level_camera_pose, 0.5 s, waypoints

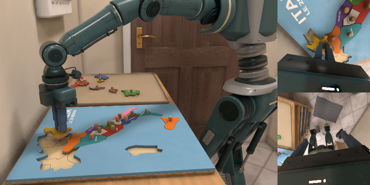R 370 44 1424, 0 100 0, 81 0 59, 110. L -223 323 657, 0 100 1, 77 0 -63, 10. Base. Camera 375, 0 32 95, 100 0 0
R592511606500600500581500559110 L444581414500600501577500437010 B500500500

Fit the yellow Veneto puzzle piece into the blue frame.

L444583414500600501577500437000
